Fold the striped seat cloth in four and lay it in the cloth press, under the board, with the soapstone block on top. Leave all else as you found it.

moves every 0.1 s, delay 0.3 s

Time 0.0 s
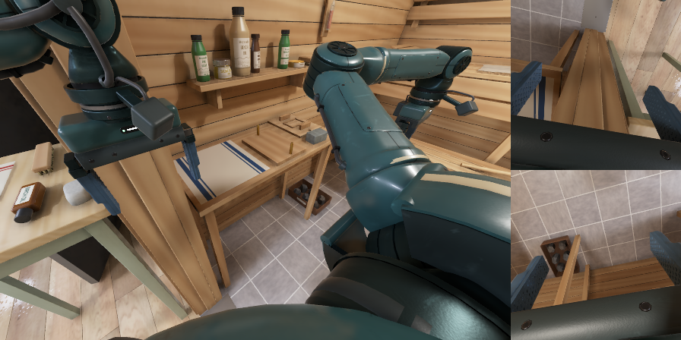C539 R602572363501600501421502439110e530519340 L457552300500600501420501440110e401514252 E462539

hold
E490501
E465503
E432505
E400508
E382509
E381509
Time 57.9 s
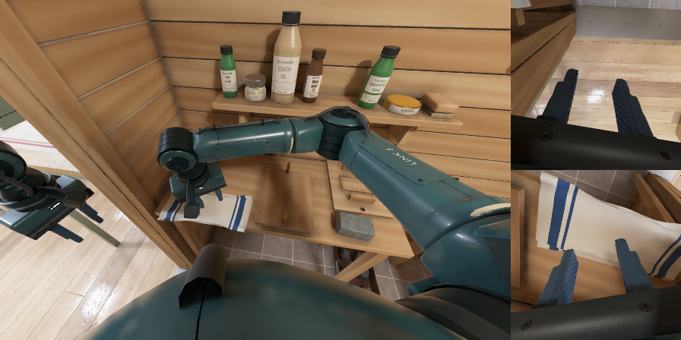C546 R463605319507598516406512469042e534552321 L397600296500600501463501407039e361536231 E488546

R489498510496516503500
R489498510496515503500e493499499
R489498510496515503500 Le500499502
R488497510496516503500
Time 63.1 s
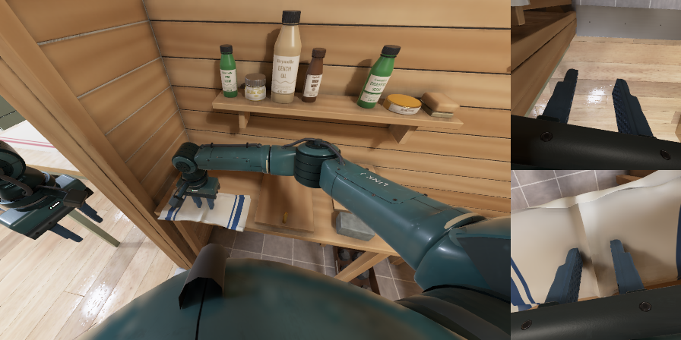C546 R453630330501600500401501515028e527566316 L397600296500600501463501407039e361536231 E488546

hold
R501504500500500500496
hold
hold
hold
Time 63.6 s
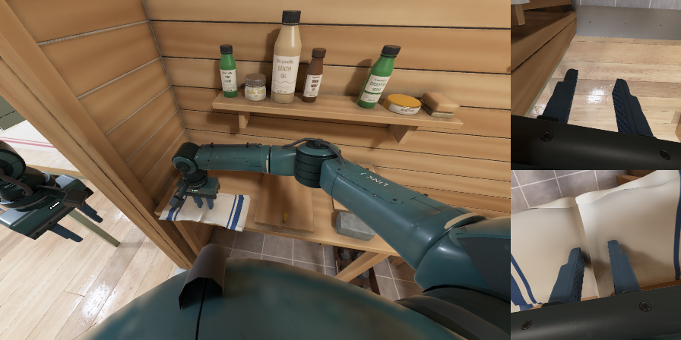C546 R454630330501600500401501515024e527566316 L397600296500600501463501407039e361536231 E488546

R500505500500500500495
hold
R500504499
hold
R501504500500500500497
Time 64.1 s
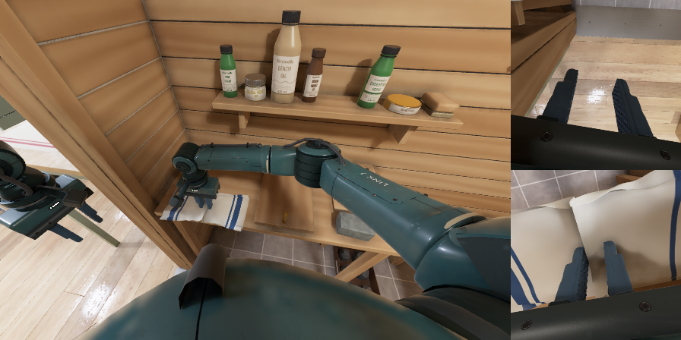C546 R453630330501600501401501515019e527566316 L397600296500600501463501407039e361536231 E488546

R501504500500500500497
hold
hold
R500504500499500500494
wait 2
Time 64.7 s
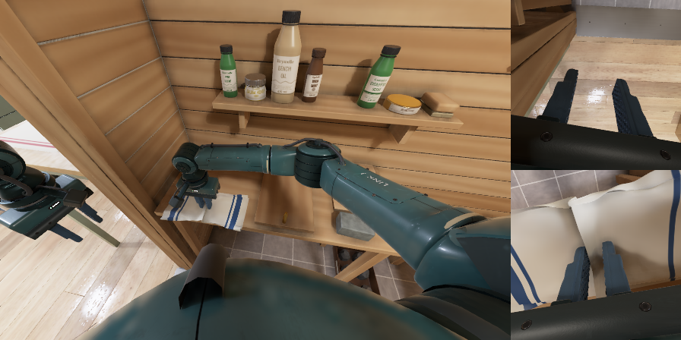C546 R454630330501600501401501515016e527566316 L397600296500600501463501407039e361536231 E488546

R501505499
R501504499500500500497
R501504499500500500507
hold
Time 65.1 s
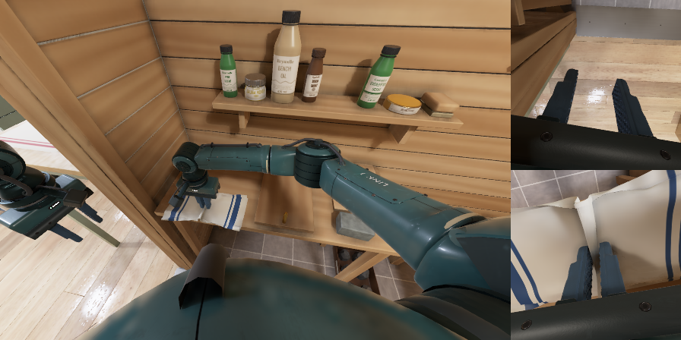C546 R453630330501600500401501515011e527566316 L397600296500600501463501407039e361536231 E488546

hold
R501505500500500499497
hold
hold
